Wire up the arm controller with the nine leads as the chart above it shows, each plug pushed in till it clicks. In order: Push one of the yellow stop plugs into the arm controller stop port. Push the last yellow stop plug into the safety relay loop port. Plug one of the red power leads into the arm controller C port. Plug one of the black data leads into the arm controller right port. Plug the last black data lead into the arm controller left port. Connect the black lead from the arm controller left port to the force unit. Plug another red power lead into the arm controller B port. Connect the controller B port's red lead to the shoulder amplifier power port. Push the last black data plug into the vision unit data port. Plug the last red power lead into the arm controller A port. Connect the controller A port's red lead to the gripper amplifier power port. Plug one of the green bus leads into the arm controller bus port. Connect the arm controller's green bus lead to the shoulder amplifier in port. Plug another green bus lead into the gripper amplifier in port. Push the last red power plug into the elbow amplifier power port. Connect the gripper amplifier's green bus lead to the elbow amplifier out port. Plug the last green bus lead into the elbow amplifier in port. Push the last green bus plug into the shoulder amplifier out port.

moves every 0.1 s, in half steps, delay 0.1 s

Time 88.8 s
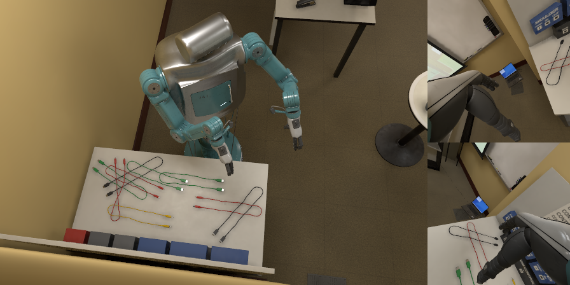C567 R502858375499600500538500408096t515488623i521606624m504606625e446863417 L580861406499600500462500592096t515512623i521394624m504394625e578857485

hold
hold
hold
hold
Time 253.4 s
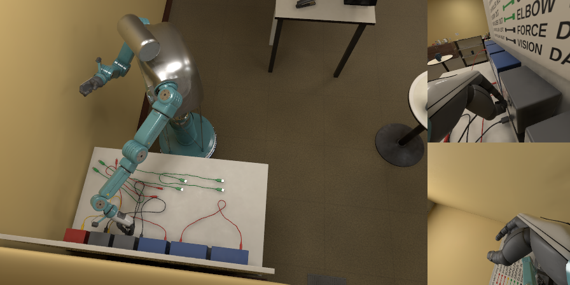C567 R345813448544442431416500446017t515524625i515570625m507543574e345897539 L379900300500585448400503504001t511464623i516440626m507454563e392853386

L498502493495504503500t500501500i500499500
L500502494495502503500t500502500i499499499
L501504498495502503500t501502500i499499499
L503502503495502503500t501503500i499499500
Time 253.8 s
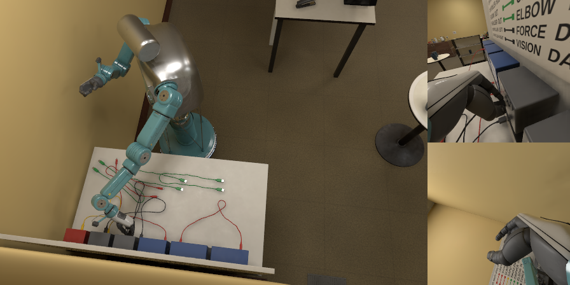C567 R345813447544443431416500446017t515524625i515570625m507543574e345897539 L379900299497584445400501506005t510466623i516437626m507454563e395860387

L503502503495502503500t503509500i499493499m500502503
L503502503496500501500t504508501m500501503
L501502503496500501500t504506501i500496499m500501505
L501502503t502502501
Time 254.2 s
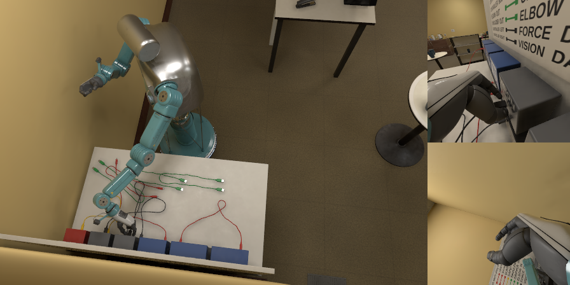C567 R345813448544443431416500446017t515524625i515570625m507543574e345897539 L379900299496582442400500507016t514474624i515431625m507456566e398866388

Lt501500500m500502505
Lm500502505
hold
Lt501500500m500500502
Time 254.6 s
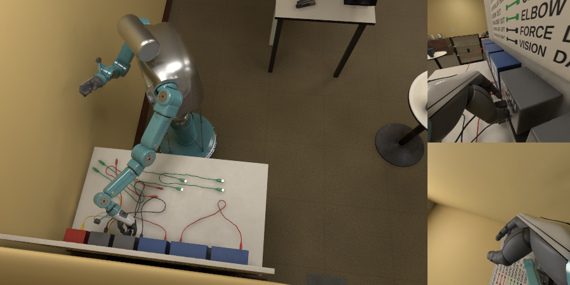C567 R345813448544443431416500446017t515524625i515570625m507543574e345897539 L379900300496581442400500507014t514474624i515431625m507458572e398867388

L499502502t501498500i500502500m500498503
L499504508t500496500i500505500
L501508515t500496500
L503506511t500497500i500505500
Lt500497500i500505500
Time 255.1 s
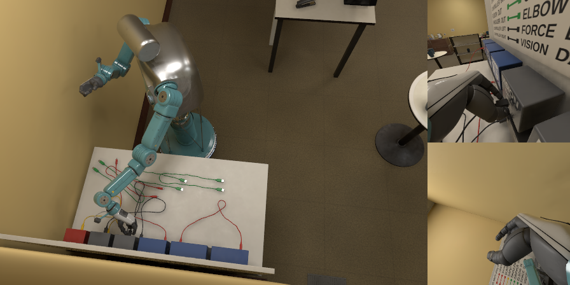C567 R345813448544443431416500446017t515524625i515570625m507543574e345897539 L380902302496581442400500507010t515471624i515436625m507456574e400870389

Lt500497500i500505500
Lt500497500i501505500
Lt500497500
Lt500495499i501507498m500500499
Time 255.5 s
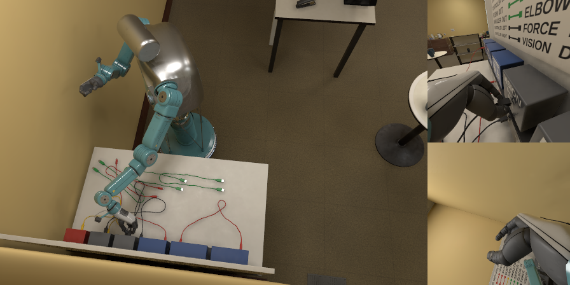C567 R345813448544443431416500446017t515524625i515570625m507543574e345897539 L380902302496581442400500507005t515468624i516440626m507456574e400870389

L495500503t502481493i503519492m500500497
L492502504t504470486i506530484
Lt504467484i507532482m500500497
L496500501500502500500i507533482m500500497
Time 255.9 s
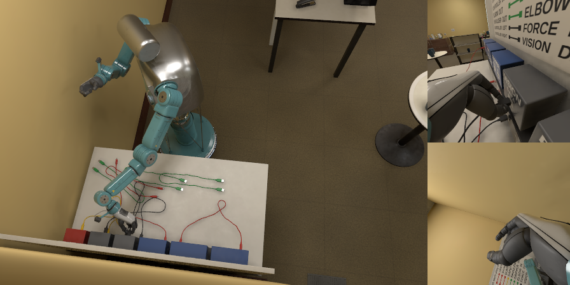C567 R345813447544443431416500446017t515524625i515570625m507543574e345897539 L379902302496581442400500507002t516466623i516441625m507456572e399870389

L497498497m500500497
L496498494m500500497
L496498492m500500497
L495498490
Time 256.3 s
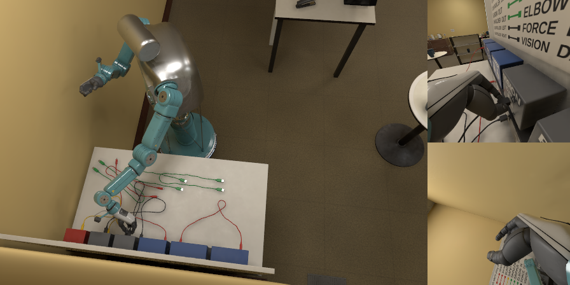C567 R345813448544442431416500446017t515524625i515570625m507543574e345897539 L379902302496582442400500507001t515465623i516441625m507456568e399869389

L494498485m500500497
L494498485
L492496485t505470486m500500497
L493496483
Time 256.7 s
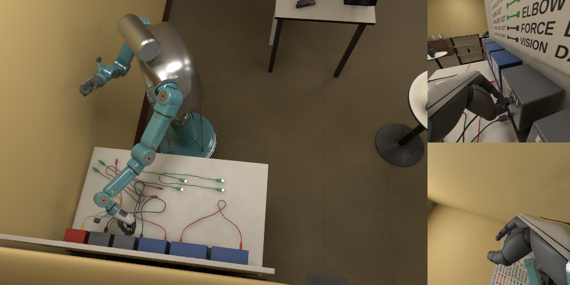C567 R345813448544442431416500446017t515524625i515570625m507543574e345897539 L379902301496582443400500507001t514464623i516440625m507456565e397866388

L494496481
L494498481t507470486m500499498
L491498482
L492498485
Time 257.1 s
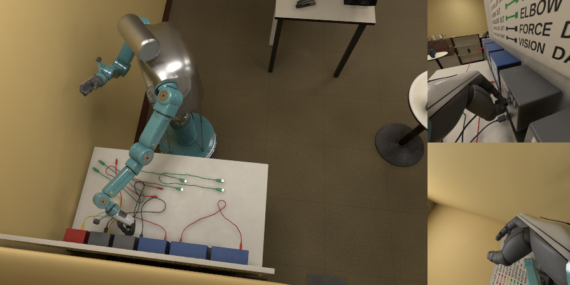C567 R346813448544442431416500446017t515524625i515570625m507543574e345897539 L378901300497582443400500506001t510463622i515440626m507455563e396863388

L496500494
L501504503
L503504505
L502502507
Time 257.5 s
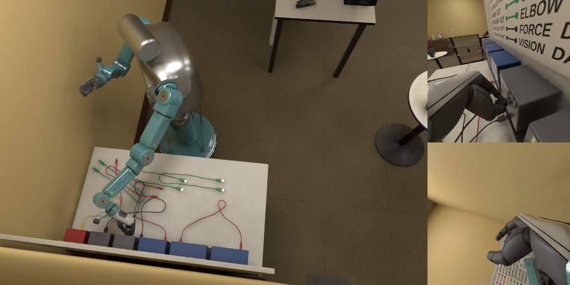C567 R345813448544443431416500446017t515524625i515570625m507543574e345897539 L379901300496581442400500507001t511464623i516440626m507455562e398867388

L500502506
Lt506470486
hold
hold
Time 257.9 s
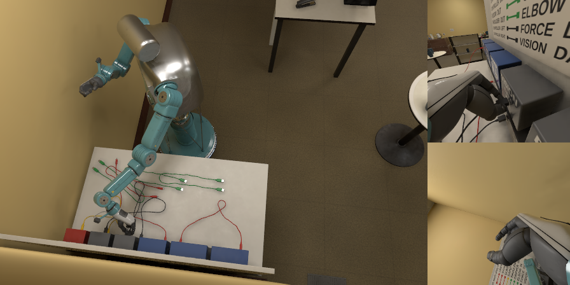C567 R345813447544443431416500446017t515524625i515570625m507543574e345897539 L379902301495581442400500508002t512464623i516440626m507455562e399869389

Rt500499500i499502500
Rt500491502i499510502
Rt500478502i499521502
Rt500469499i500530499
Rt501472497i501525497
